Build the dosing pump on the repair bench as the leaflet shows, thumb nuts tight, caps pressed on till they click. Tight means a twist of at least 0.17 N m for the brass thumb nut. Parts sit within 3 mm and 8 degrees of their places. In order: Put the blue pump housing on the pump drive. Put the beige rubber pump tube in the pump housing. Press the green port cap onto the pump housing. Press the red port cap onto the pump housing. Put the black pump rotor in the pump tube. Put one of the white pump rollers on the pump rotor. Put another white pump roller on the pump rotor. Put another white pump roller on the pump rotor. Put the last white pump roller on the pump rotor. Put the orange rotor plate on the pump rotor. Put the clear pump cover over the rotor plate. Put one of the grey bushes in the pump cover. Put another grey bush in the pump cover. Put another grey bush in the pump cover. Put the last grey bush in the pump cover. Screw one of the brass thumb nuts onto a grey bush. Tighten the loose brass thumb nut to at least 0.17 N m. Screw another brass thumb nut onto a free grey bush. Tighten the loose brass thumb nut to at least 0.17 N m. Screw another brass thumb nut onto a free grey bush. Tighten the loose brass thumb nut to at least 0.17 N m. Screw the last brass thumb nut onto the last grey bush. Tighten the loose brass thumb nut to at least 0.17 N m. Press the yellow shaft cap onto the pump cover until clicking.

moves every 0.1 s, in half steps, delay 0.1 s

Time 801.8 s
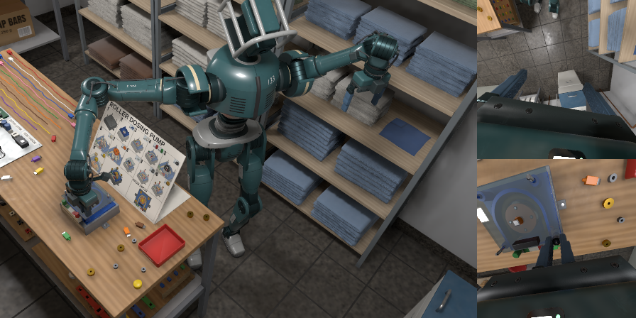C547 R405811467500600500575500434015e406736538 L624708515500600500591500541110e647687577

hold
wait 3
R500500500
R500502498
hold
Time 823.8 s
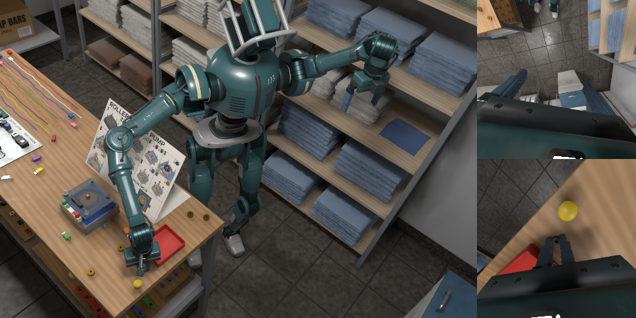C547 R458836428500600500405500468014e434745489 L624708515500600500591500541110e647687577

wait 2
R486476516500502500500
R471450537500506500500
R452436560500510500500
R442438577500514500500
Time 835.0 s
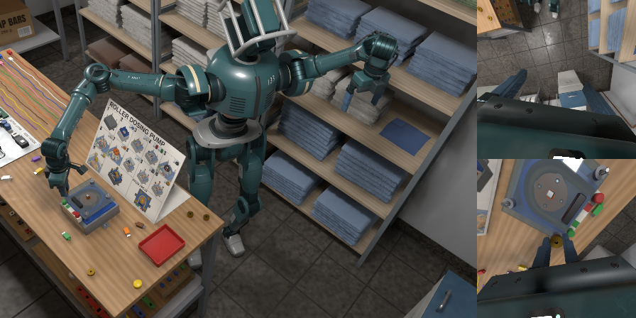C547 R383810487500600500506500400023e406734555 L624708515500600500591500541110e647687577

hold
R500500500500548500500
R500500500500596500500e498500500
R500500500500618500500
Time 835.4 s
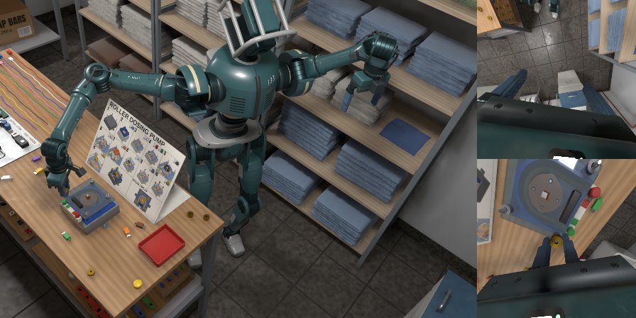C547 R383810487500600500473500404023e406734554 L624708515500600500591500541110e647687577

R500500500500618500500e500502502
R502500500500620500500
R502500500498620500500e500498502
R502500500498620500500
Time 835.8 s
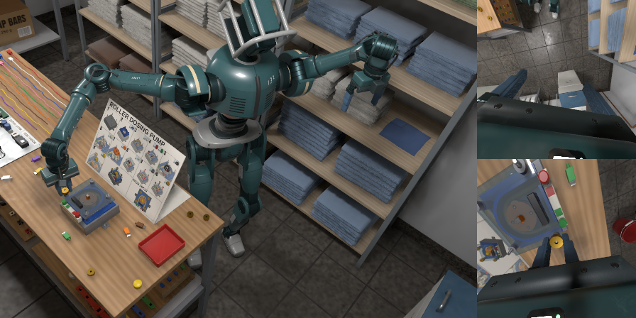C547 R383810487500600500410500457023e406733554 L624708515500600501591500541110e647687577

R502500500500620500500e500498500
R502500500500620500500
R502500500500620500500e500498500
R502500500500620500500e500500500
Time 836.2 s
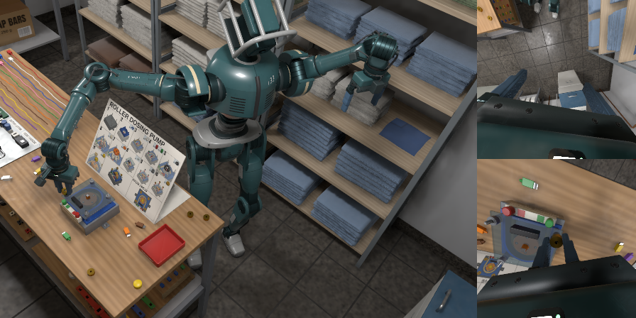C547 R383810487500600500409500541023e406733554 L624708515500600500591500541110e647687577

R502500500500620500500
R502500500500620500500e500498500
R502500500500620500500
R502500500500620500500e500500500
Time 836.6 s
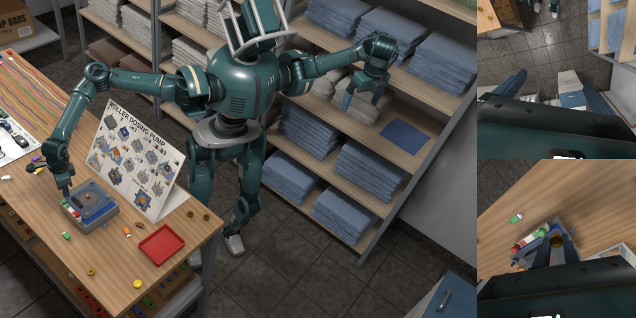C547 R383810487500600500472500596023e406732554 L624708515500600500591500541110e647687577

R502500498500620500500
R502500498500620500500e500496498
R502500498498620500500
R502500500498620500500e500500502
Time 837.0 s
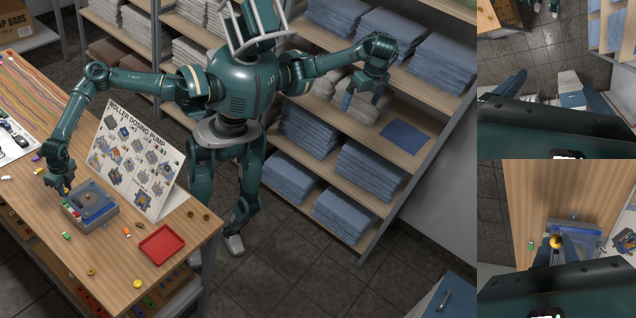C547 R383810487500600500555501584023e406731553 L624708515500600500591500541110e647687577

R500500500500620500500
R500500502500620498500e500498498
R500500502500612500500
R500500502500572500500
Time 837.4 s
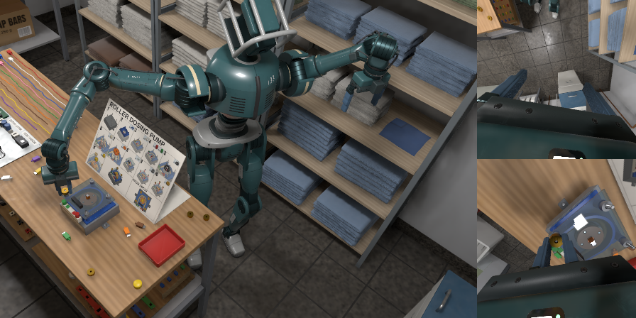C547 R383810486500600500599500515022e406730553 L624708515500600501591500541110e647687577

R502500502500522500514
R502500502500458500510e499508504
R500500502500408500500
R498500500500382500500e500506502
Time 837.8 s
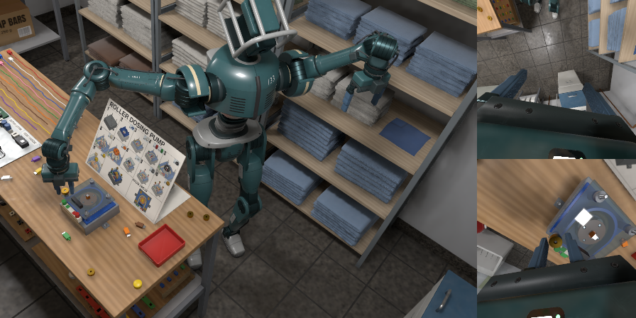C547 R383810487500600499594500534032e406731553 L624708515500600500591500541110e647687577

R498500500502378500500
R500500500502378500500e500508502
R500500500500380500500
R500500500500380500500e500506502
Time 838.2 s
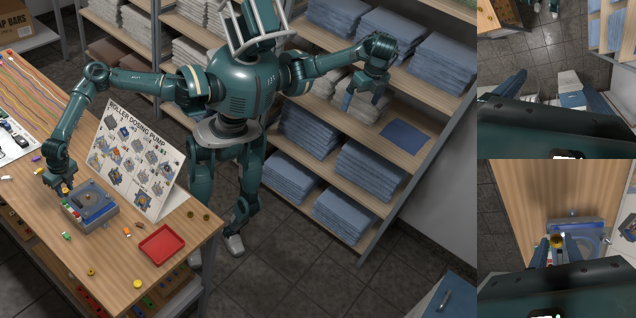C547 R383810486500600499534500594032e405732554 L624708515500600500591500541110e647687577

R500500502500378500500
R500500500500378500500e500506502
R500500500500378500500
R500500500500378500500e500506502
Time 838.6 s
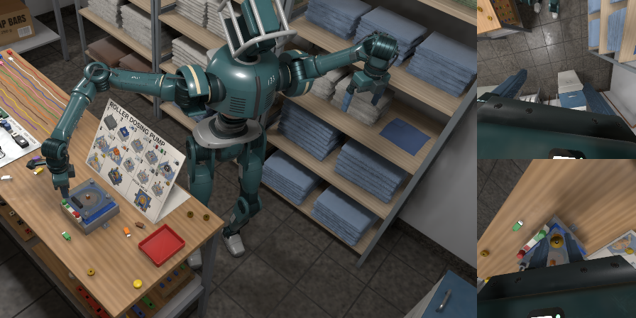C547 R383810487500600500450501586032e406732554 L624708515500600501591500541110e647687577

R500500500500380500500
R500500500500380502500e499506504
R500500500500378502500
R500500500502378500500e500504500
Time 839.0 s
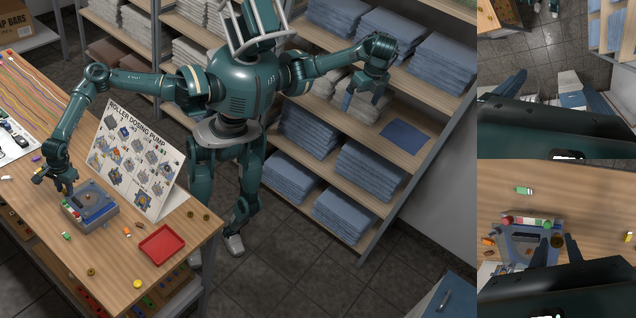C547 R383810487500600499401500517032e406733554 L624708515500600500591500541110e647687577

R500500500502378500500
R500500498500378500500e498506500
R500500500500380500500
R500500502502380500500e500504502
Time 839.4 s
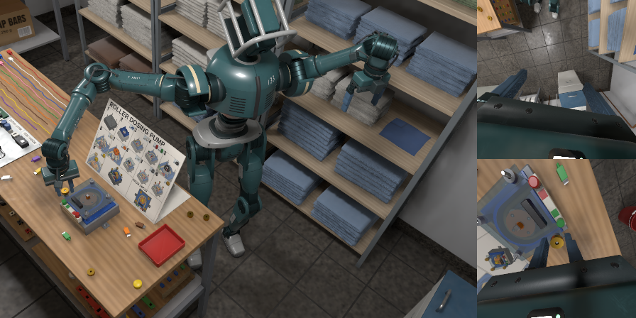C547 R383810487500600499424499435032e406734554 L624708515500600500591500541110e647687577

R500500500502378500500
R500500498500378500500e498504500
R500500500500378500500
R500500502502380500500e498502502
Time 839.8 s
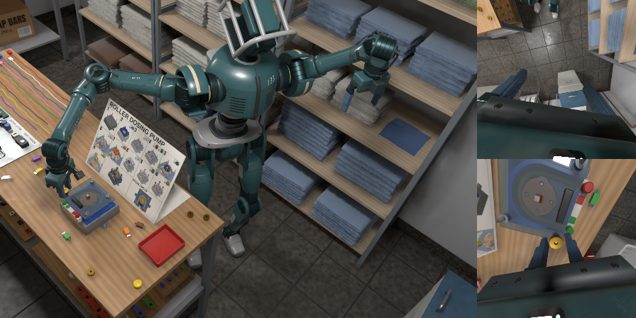C547 R383810487500600499501499400032e406734555 L624708515500600501591500541110e647687577

R500500500502380500500
R500500500500378500500e498504500
R500500500500386500481
R500500500500424500500e498504500
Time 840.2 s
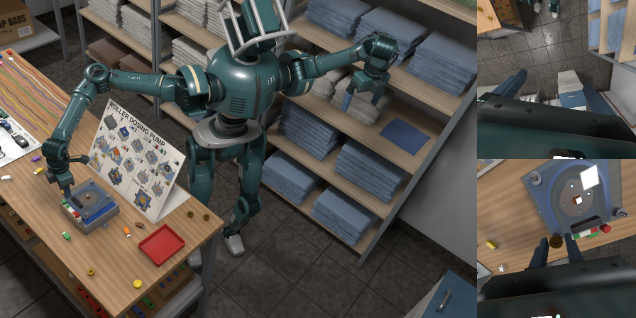C547 R383810487500600499576500435030e406734555 L624708515500600501591500541110e647687577

R500500500502466500500
R500500498500490500500
hold
hold
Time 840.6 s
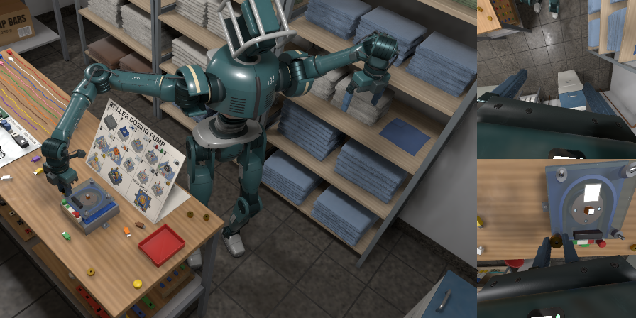C547 R383810487500600499585500448022e406734555 L624708515500600500591500541110e647687577

hold
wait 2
R502500500500550500500e498500500
R500500500500598500500
R502500500500620500500e498500500
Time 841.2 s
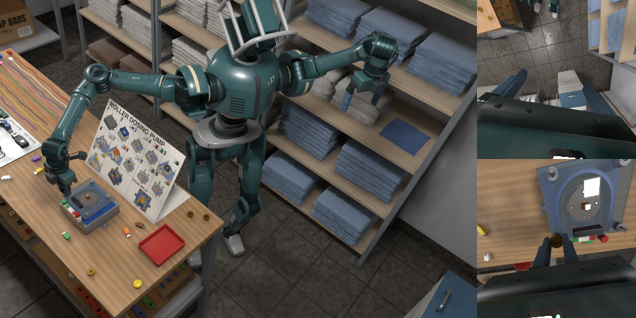C547 R383810487500600500563500422022e406734555 L624708515500600500591500541110e647687577

R502500500500622500500
R502500500498622500500e498500500
R502500500498622500500
R502500500498622500500e498502500
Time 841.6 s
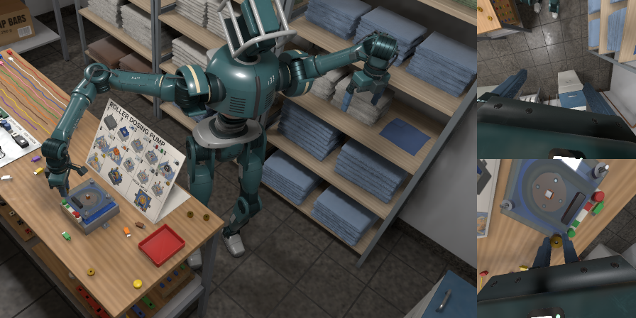C547 R383810487499600500481500402022e406734554 L624708515500600500591500541110e647687577

R502500500498622500500
R502500500498622500500e500502502
R502500500498622500500
R502500500498622500500e500500502
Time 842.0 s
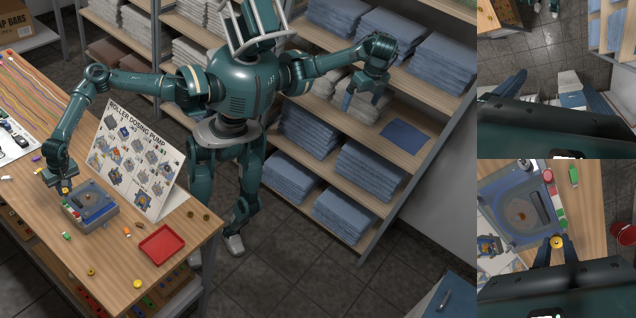C547 R383810487500600500412500452022e406733554 L624708515500600501591500541110e647687577

R500500500498622500500
R500500500498622500500e500500502
R500500500498622500500
R502500500498622500500e500500502
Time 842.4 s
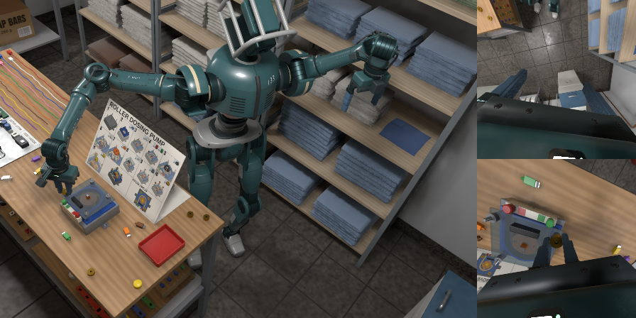C547 R383810487500600500407500537022e406733554 L624708515500600500591500541110e647687577

R502500500500622500500
R502500500500622500500e500498500
R502500500500622500500
R500500500500622500500e500500500
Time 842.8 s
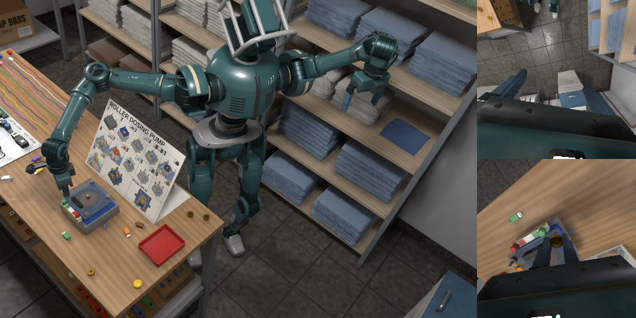C547 R383810487500600500469500595022e405732554 L624708515500600500591500541110e647687577

R500500500500622500500
R502500500500622500500e500500500
R502500500500622500500
R502500500498622500500
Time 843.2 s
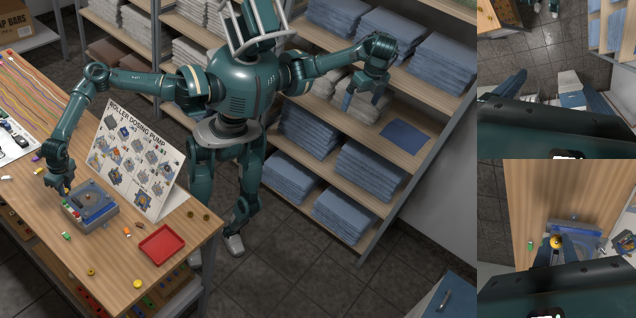C547 R383810487500600500553500585022e405732554 L624708515500600500591500541110e647687577

R502500500498622500500e500494500
R502502500500624500500
R502502500500616500500e500502500
R502502500500574500500
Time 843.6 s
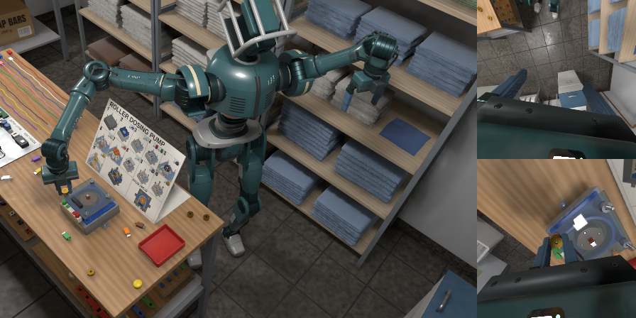C547 R383810487500600500599500514022e406730553 L624708515500600500591500541110e647687577

R502500500500520500515
R502500500500456500510
R502500500500406500500e500504502
R500500500500382500500
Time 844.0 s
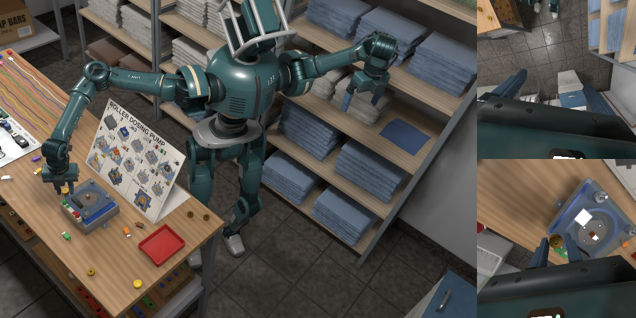C547 R383810487500600500594500534037e406731553 L624708515500600500591500541110e647687577

R498500500500378500500e500506502
R498500500500380500500
R500500500500380500500e500504502
R500500500500378500500
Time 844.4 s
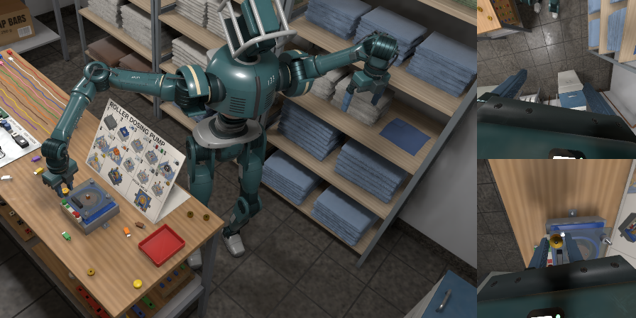C547 R383810487500600500534500594032e406732554 L624708515500600500591500541110e647687577

R500500500500378500500e500506502
R500500500500378502500
R500500500500378502500e499508504
R500500502502378500500
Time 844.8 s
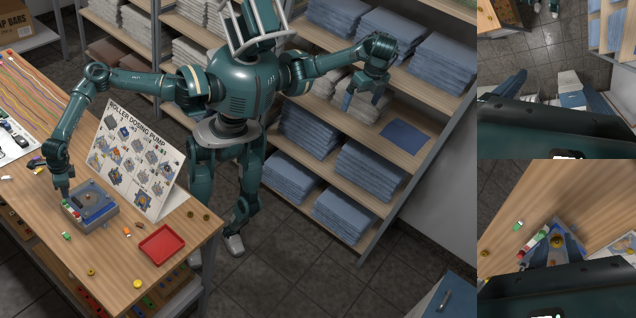C547 R383810487500600499449500586032e406732554 L624708515500600500591500541110e647687577

R500500500502380500500e500508502
R500500500500380500500
R500500500500378500500
R498500500500378500500e500502502
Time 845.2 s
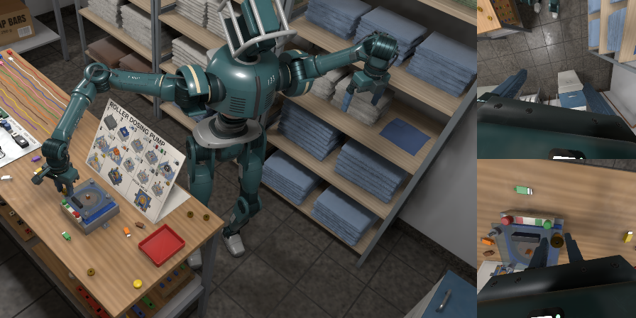C547 R383810487500600499401500517032e406733554 L624708515500600501591500541110e647687577

R500500498502378500500
R500500500502380500500e500506502
R500500500500378500500
R500500502500378500500e498506502
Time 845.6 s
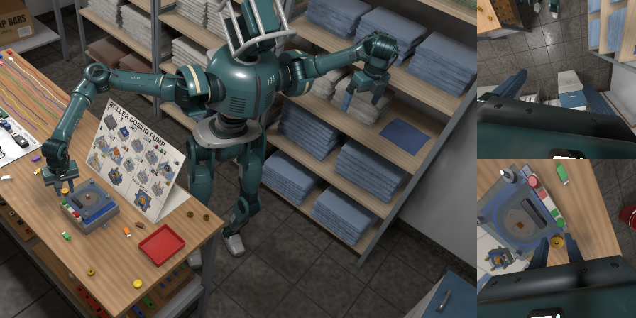C547 R383811487500600500424500435032e406734554 L624708515500600501591500541110e647687577

R500500500500378500500
R500500500502380500500e498502500
R500500500502380500500
R500500498500378500500e498504500
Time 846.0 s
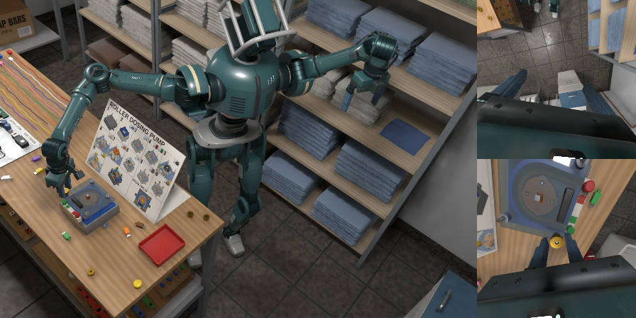C547 R383811487500600500501500400032e406734554 L624708515500600500591500541110e647687577

R500500500500378500500
R500500500502378500500e498504502
R500500500502386500481
R500500500500424500500
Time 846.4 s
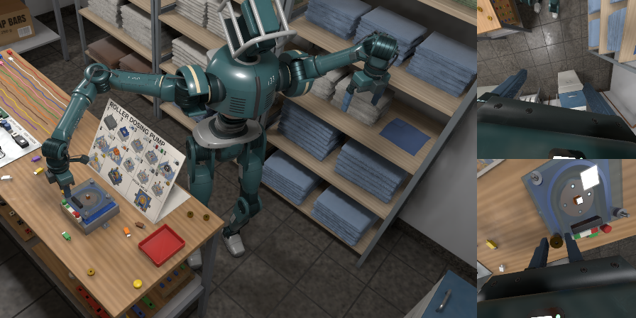C547 R383811487500600500576500435029e406734555 L624708515500600500591500541110e647687577

R500500500500466500500
hold
hold
hold
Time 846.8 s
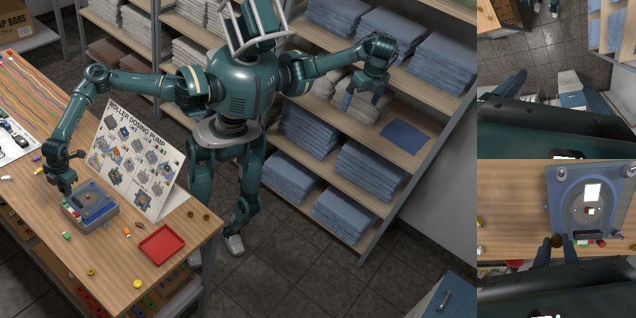C547 R383811487500600500585500447022e406734555 L624708515500600500591500541110e647687577

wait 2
R500500500500548500500e498504500
R500500500500596500500
R500500500500620500500e498500500
R500500500498622500500
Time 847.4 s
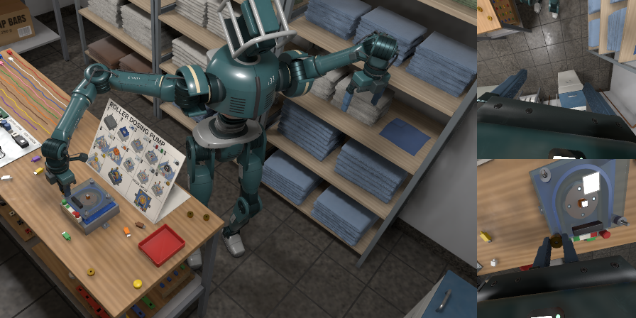C547 R383811487500600500555500416022e406734554 L624708515500600500591500541110e647687577

R500500500498622500500e498500502
R502500500498622500500
R502500500498622500500e498502502
R500500500498622500500
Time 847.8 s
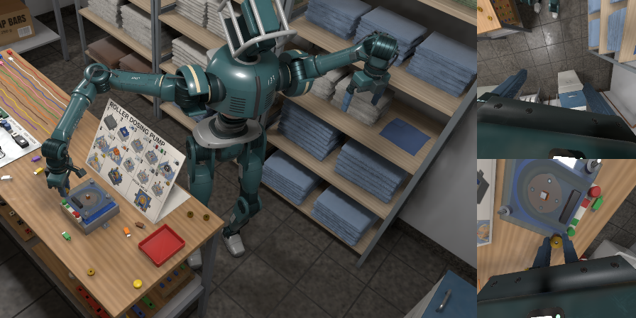C547 R383811487500600500471500404022e406734554 L624708515500600500591500541110e647687577

R500500500498622500500e498504500
R500500500498622500500
R500500500498622500500e500500502
R500500500498622500500
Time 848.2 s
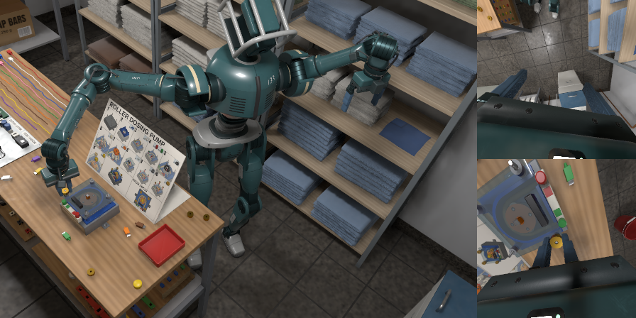C547 R383811487500600500408500461022e406734554 L624708515500600501591500541110e647687577

R500500500498622500500e500500502
R502500500500622500500
R502500500500622500500e500502502
R502500500500622500500
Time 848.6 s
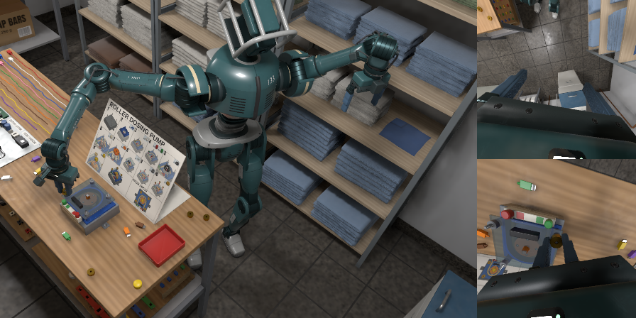C547 R383811487500600500411500546022e406733554 L624708515500600501591500541110e647687577

R500500500500622500500
R500500500500622500500e500498500
R502500500500622500500
R502500500500622500500
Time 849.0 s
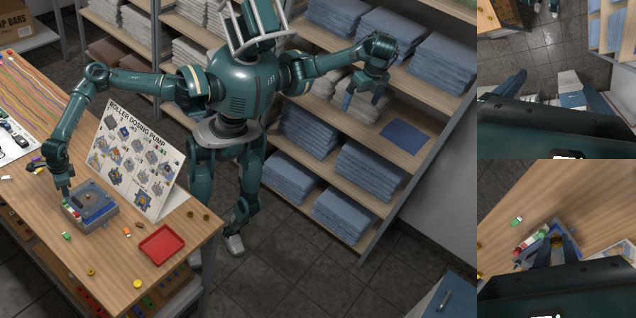C547 R383811487500600500479500598022e405733554 L624708515500600500591500541110e647687577

R502500500500622500500e500496500
R502500500500622500500
R502500500500622500500e500500500
R502500500500622500500
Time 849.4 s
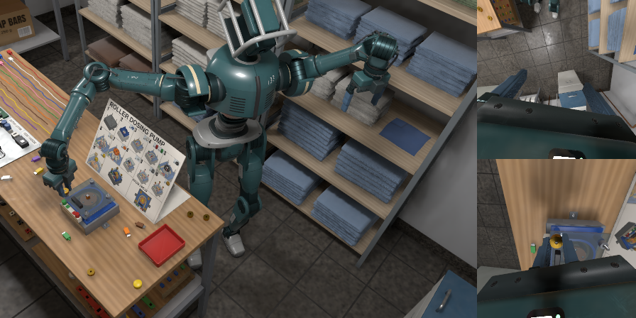C547 R383811487500600500562500579022e405732553 L624708515500600500591500541110e647687577

R502500500500622500500e500498500
R502500500500614502500
R502500500500574502500
R502500500500522500514
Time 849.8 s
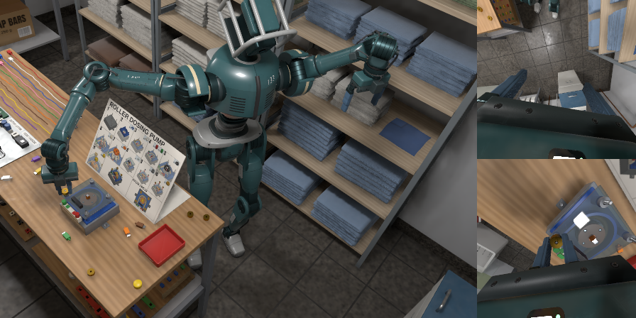C547 R383811487500600500600500508022e405730553 L624708515500600500591500541110e647687577

R502500500500456500510e500506502
R500500500500406500500
R498500500500384500500e500506502
R498500500500380500500
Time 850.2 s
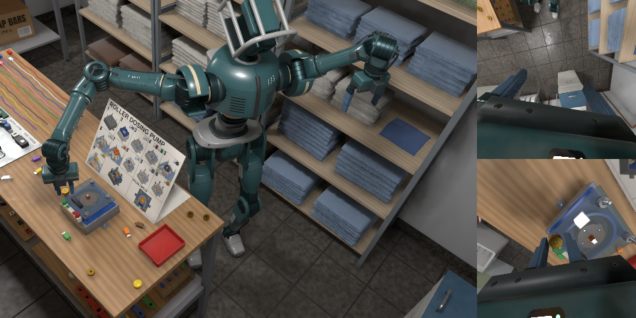C547 R383811487500600500589500545032e405731553 L624708515500600501591500541110e647687577

R500500500500378500500e500506502
R500500500500378500500
R500500500500378500500e499510504
R500500500500378500500
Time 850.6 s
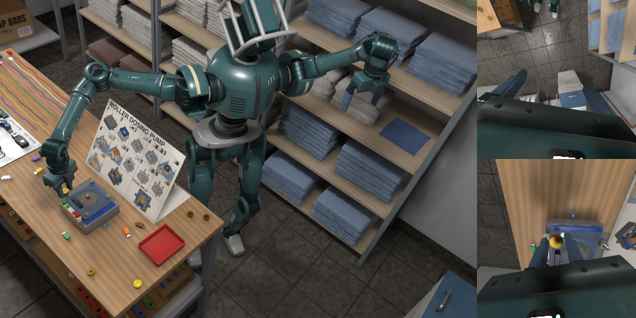C547 R383811487500600500523500597032e405732554 L624708515500600501591500541110e647687577

R500500500500380500500
R500500500500380500500e500504502
R500500500500378500500
R500500500500378500500e500506502
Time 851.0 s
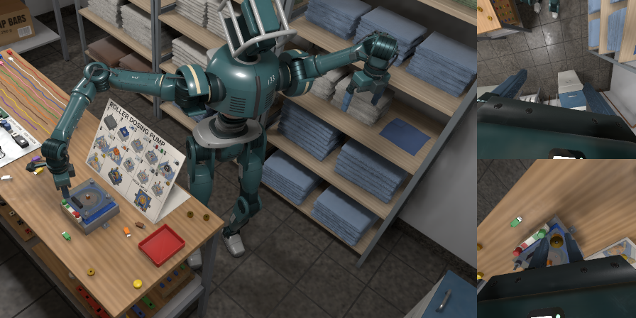C547 R383811487500600500440501580032e406733554 L624708515500600500591500541110e647687577

R500500500500378502500
R500500500500378500500e500504502
R500500500502380500500
R500500500502380500500e498506498
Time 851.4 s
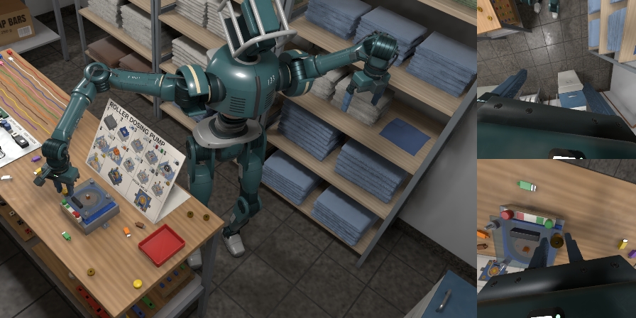C547 R383811487500600500400500505032e406733554 L624708515500600501591500541110e647687577

R500500500500378500500
R500500500500378500500e499506504
R500500500500378500500
R500500500500378500500e498502502
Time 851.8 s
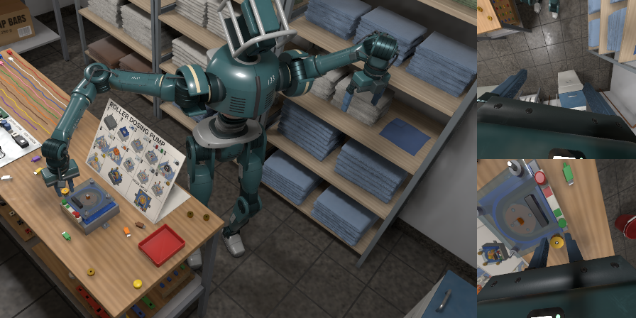C547 R383811487500600500432500427032e406734554 L624708515500600500591500541110e647687577

R500500500500380500500
R500500500502380500500e498504500
R500500500502378500500
R500500498500378500500e498504500
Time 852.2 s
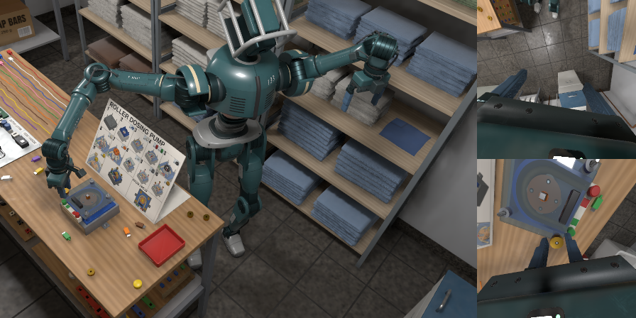C547 R383811487500600500512500401032e406734554 L624708515500600500591500541110e647687577

R500500500500378500500
R500500500502386500481e500506502 Le502500500
R500500500502424500500
R500500500500466500500
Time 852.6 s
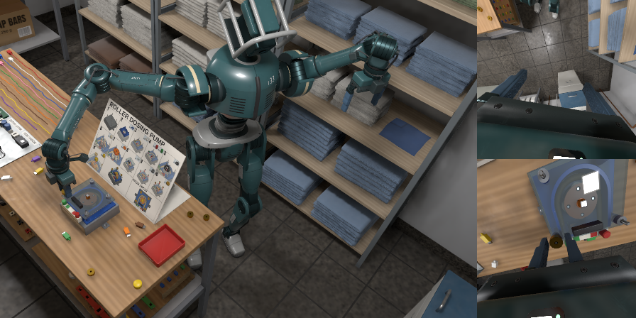C547 R383811487500600500581500441025e406735555 L624708515500600500591500541110e647687577

hold
hold
hold
hold
R500500500500548500500
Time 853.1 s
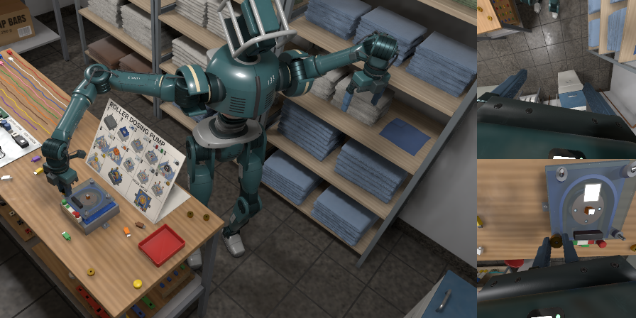C547 R383811487500600499585500448023e406735555 L624708515500600500591500541110e647687577

R500500500500596500500e501498496
R500500500500620500500
R500500500498622500500e500502500
R500500500498622500500
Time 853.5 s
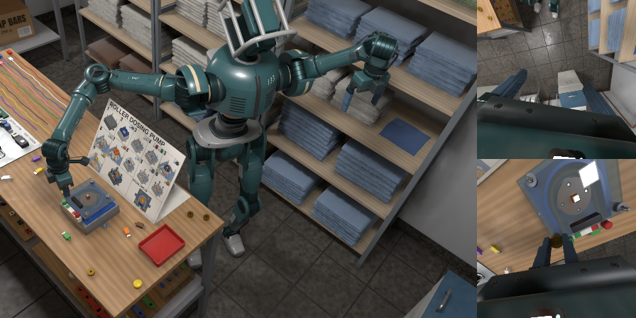C547 R383811487500600500536500407022e406734554 L624708515500600500591500541110e647687577

R500500500498622500500e498500502
R500500500498622500500
R500500500498622500500e498500502
R500500500498622500500
